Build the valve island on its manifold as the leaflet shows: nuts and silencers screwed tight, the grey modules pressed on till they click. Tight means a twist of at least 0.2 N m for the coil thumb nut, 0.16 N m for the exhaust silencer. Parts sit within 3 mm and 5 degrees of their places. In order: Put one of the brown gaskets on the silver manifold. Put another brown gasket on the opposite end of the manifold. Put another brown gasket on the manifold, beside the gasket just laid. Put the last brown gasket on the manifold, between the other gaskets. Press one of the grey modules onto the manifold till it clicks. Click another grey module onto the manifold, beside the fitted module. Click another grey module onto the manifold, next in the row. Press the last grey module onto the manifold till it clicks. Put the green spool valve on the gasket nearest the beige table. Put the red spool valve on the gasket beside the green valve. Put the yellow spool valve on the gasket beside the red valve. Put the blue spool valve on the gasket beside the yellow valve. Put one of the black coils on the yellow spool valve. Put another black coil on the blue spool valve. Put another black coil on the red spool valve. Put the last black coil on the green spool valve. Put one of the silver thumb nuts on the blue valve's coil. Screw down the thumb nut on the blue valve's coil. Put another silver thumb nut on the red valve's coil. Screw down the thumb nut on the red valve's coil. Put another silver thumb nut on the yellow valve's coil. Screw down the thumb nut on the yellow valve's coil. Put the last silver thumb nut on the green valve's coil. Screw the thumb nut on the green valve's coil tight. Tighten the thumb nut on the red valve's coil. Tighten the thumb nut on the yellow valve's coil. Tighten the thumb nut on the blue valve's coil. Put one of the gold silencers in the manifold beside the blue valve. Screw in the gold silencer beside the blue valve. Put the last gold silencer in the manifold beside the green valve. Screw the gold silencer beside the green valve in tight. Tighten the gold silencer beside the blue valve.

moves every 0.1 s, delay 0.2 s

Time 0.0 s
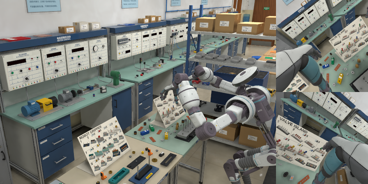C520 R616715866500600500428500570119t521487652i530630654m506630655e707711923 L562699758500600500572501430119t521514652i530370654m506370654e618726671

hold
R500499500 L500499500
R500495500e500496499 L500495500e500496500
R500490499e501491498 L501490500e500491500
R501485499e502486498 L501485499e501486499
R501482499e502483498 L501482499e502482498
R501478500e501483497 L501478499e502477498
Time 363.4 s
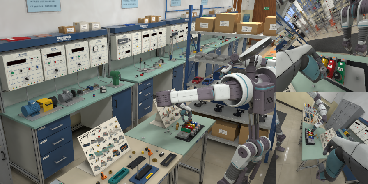C520 R713696881500600500407500463022t524529633i525588635m509554592e824644826 L605760791501600501402501482008t522462653i524423655m509445578e542670690

L500503500
L500502500
L500500500
hold
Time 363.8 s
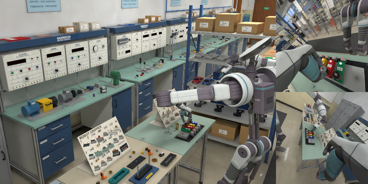C520 R713695881500600500407500463022t524529633i525588635m509554592e824644826 L605761791501600501402501482008t522463653i524423655m509445578e542671691

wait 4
Lt501484496i502516495
Lt501493498i501507498
Lt500501500i501500500
Li500499500
hold
Lt500501500i499499500
Li500498500
Lt500505500i499493500m500500502
Lt499506500
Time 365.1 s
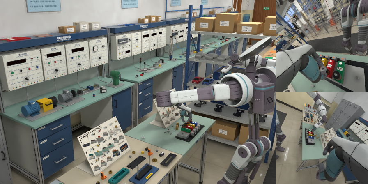C520 R713696881500600500407500463022t524529633i525588635m509554592e824644826 L605760791501600501402501482012t522465653i523420655m509445578e542671691

Lt499503500i499496500m500502509
Lm500502510
Lt500499500i500501500m500501509
Lm499499505
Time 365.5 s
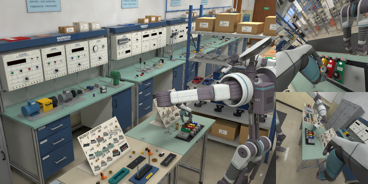C520 R713696881500600500407500463022t524529633i525588635m509554592e824644826 L605761791501600501402501482019t521470653i522414655m509446585e542671691

L500502500499500501500
L501504500m500499502
L501503500499500501500
hold
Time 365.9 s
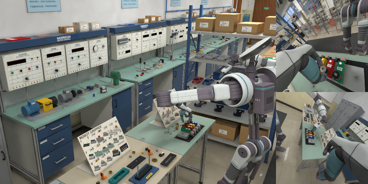C520 R713695881500600500407500463022t524529633i525588635m509554592e824644826 L605761791500600500402500482018t521469653i522415655m508446592e542671691

hold
hold
Lt500497500i501504500
Lt500495500i501507500
Lt500495500i501507500
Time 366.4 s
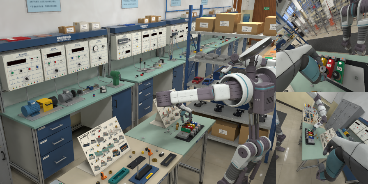C520 R713696881500600500407500463022t524529633i525588635m509554592e824644826 L605762791500600500402500482018t521469653i523415655m509446592e542671692

Lt500495500i501507500
Lt499500500i501507500
Lt500496499i501505498
Lt500491497i501509496m500500497
